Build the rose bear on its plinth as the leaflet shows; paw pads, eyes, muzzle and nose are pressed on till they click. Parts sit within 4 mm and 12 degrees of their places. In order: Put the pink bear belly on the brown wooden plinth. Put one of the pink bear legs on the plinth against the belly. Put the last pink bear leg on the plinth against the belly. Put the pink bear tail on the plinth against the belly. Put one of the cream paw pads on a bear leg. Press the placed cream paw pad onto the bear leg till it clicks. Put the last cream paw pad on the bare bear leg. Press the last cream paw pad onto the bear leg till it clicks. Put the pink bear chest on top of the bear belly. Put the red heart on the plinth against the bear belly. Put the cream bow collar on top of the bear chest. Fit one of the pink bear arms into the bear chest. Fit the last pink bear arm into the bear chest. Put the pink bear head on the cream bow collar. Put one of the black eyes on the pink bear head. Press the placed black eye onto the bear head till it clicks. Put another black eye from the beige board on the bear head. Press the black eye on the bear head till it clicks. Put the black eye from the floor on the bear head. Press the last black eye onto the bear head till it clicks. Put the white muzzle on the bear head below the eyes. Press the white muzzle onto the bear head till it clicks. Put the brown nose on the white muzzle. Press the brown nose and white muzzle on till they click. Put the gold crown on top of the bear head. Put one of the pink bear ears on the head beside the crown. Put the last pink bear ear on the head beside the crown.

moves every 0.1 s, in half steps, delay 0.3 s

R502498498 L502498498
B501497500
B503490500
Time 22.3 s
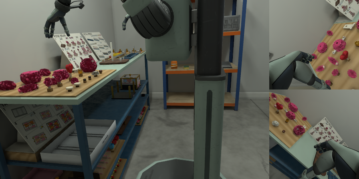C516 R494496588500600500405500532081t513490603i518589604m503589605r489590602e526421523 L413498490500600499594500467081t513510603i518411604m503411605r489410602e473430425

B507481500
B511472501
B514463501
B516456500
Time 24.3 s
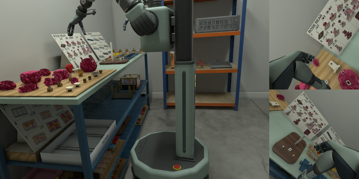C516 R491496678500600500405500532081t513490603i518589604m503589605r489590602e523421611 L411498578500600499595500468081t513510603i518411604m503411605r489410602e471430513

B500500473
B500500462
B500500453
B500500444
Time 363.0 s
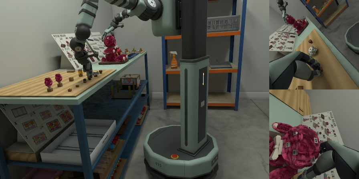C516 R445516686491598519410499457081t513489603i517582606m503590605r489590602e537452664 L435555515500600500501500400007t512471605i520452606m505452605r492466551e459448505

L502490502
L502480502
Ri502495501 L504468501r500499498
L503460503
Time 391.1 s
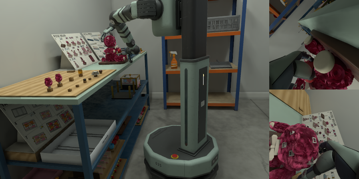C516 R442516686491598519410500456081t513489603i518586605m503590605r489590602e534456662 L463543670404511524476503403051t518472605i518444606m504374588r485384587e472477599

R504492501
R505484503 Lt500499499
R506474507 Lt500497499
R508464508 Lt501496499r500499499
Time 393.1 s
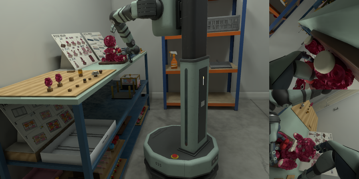C516 R465499685472594519436497424081t513489603i518586605m503590605r489590602e557434672 L463543670404511524476503403052t517474605i518445606m504373587r485380583e472477600

R525518476505480503500
R519528475503482503500
R510538471503482503500
R505550468503482503500
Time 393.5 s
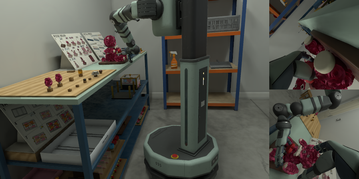C516 R473501681466592517449497414081t513489603i518586605m503590605r489590602e563431673 L463543670404511524476503403052t517473605i518445606m504373587r485380583e472477600

R501556469503482505500
R497554470503484505500
R496550472503486503500
R496544474503486503500
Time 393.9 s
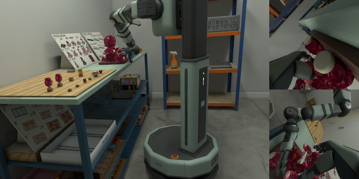C516 R475510675461591514462498408081t513489603i518586605m503590605r489590602e562432674 L463543670404511524476503403052t517473605i518445606m504373587r485380583e472477600

R498534480502490502500
R499524486502492502500
R498516490
R498510492500498500500
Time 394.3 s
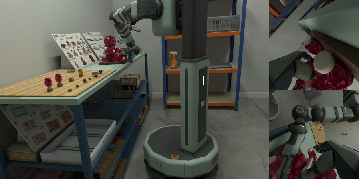C516 R474521670457589511472499404081t513489603i518586605m503590605r489590602e557438674 L463543670404511524476503403052t517473605i518445606m504373587r485380583e472477600

R501504494500498500500
R501500496
hold
hold
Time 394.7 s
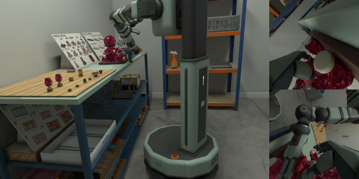C516 R473525668456589510476499403081t513489603i518586605m503590605r489590602e554440674 L463543670404511524476503403052t517473605i518445606m504373587r485380583e472477600

hold
hold
R500498498
hold
R499500496
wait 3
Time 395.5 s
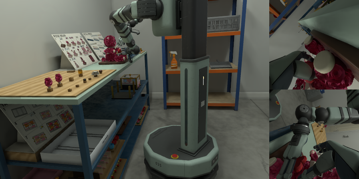C516 R473525668456589510476499403081t513489603i518586605m503590605r489590602e554440674 L463543670404511524476503403052t517473605i518445606m504373587r485380583e472477600

Ri499503499m500494500r500499500
Ri497503499m500475496r500483501
Ri496503499m501455479r501456489
Ri496502499m502456465r502446464
Rm502472463r502463455
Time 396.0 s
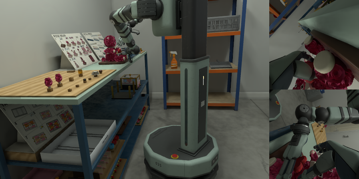C516 R473525668456589510476499403081t513489603i517587605m503586605r489589602e554440674 L463543670404511524476503403052t517473605i518445606m504373587r485380583e472477600

Rr501486465
hold
Rm500500496r500500495
Rt500502501i500498501m500500498
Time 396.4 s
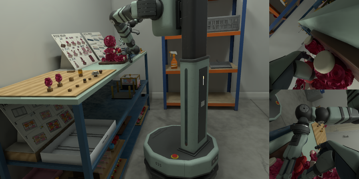C516 R473525668456589510476499403061t513489603i513589604m505538569r491534565e554440674 L463543670404511524476503403052t517473605i518445606m504373587r485380583e472477600

R498502498t500505501i500495501
R494508499t500508501i500492501
R490516500t500505501i500493501
R486520503i500495500
R486524503
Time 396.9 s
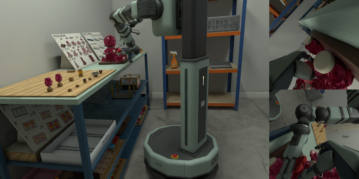C516 R473525668456589510476499403059t513491604i513587605m505537563r491534556e554441674 L463543670404511524476503403052t517473605i518445606m504373587r485380583e472477600

R488524501
R490522500t500500499
R490520500t500502499
R494514499t500503499
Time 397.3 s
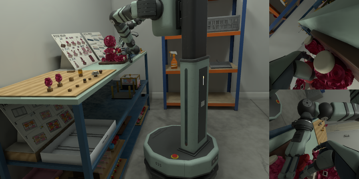C516 R470530669456589510476499403049t513496605i513579605m505537563r491534556e550445675 L463543670404511524476503403052t517473605i518445606m504373587r485380583e472477600

R496508501t500504501i500495501m500500499r500500499
Rt500502500i499500500m501500500
hold
hold
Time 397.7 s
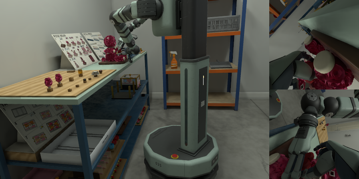C516 R468535670456589510476499403047t513498604i513579605m505537563r491534556e548450675 L463543670404511524476503403052t517473605i518445606m504373587r485380583e472477600

Ri500501500
Rt499501500i500498500m499500500
R500502498t500503500i501496500
R498504498t500509501i501491501m500500498r500500499
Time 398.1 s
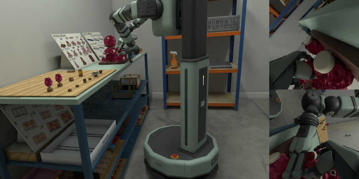C516 R467535670456589510476499403045t513500604i512578605m506537562r491534555e548451675 L463543670404511524476503403052t517473605i518445606m504373587r485380583e472477600

R498506498t500502500i500498500m500501500r500500501
R498506498t500499500i500502500m500500501r500500501
R498504500m500500501r500500501
hold
R502500498
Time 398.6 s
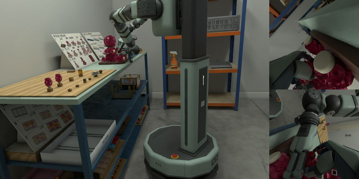C516 R467536670456589510476499403037t513505605i513573606m505537561r491534555e547452675 L463543670404511524476503403052t517473605i518445606m504373587r485380583e472477600

hold
hold
hold
Rt500503500i500497500
Rt500504500i500495500
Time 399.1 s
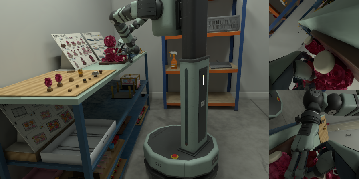C516 R466537670456589510476499403041t513502605i513576605m505537562r491534556e547453675 L463543670404511524476503403052t517473605i518445606m504373587r485380583e472477600

Rt500504500
Rt500504500i500495500
Rt500499500i500499500
Rt500506500i500492500m500500499r500500499
Rt501513499i501486499m500500497r500500497
Rt501518499i501482499
Rm500500497
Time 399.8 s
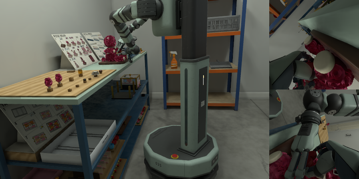C516 R466537670456589510476499403037t513505605i513572605m505537562r491534556e547453675 L463543670404511524476503403052t517473605i518444606m504373587r485380583e472477600

Rt501519498i502481498m500500497r500500498
Rr500500498
Rm500500497r500500498
Ri501481497r500500498
hold
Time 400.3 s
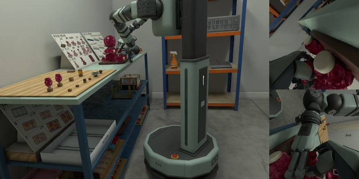C516 R466537670456589510476499403034t513507605i513571606m505537558r491534552e547453675 L463543670404511524476503403052t517473605i518444606m504373587r485380583e472477600

R502498498t501518498m500500498r500501498
R502496498
R502494498
R501492496m500501498r500501498
R501490496
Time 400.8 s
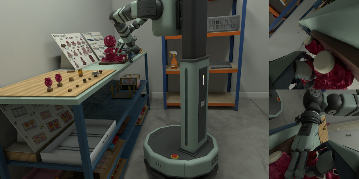C516 R466537670456589510476499403034t513507605i513570605m505537555r491534549e547453675 L463543670404511524476503403052t517473605i518444606m504373587r485380583e472477600

R502488498
R502488498
R502488498
R502486498
